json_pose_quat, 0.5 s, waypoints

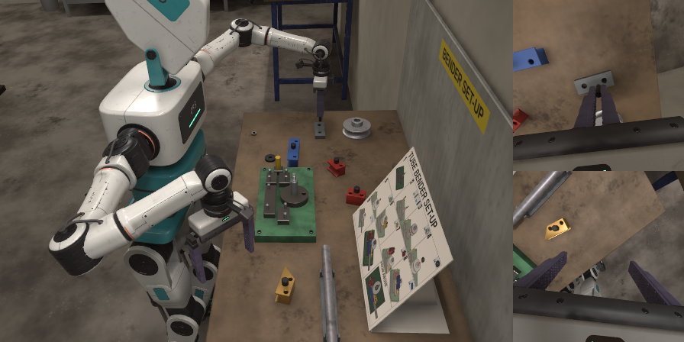R 330 -389 208, 0 0 -100, -63 -78 0, 128. L 459 522 85, 0 0 -100, -1 100 0, 11. Base. Camera 602 -1100 1038, -20 77 -60, 98 21 -6
{"right": {"position": [0.330, -0.389, 0.208], "rotation": [0.001, -0.942, 0.335, 0.000], "gripper": 0.128}, "left": {"position": [0.459, 0.522, 0.085], "rotation": [0.000, -0.004, 1.000, 0.000], "gripper": 0.011}, "base": [0.000, 0.000, 0.000]}

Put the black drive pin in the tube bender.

{"left": {"position": [0.495, 0.339, 0.098], "rotation": [-0.001, -0.036, 0.999, 0.001], "gripper": 0.000}}
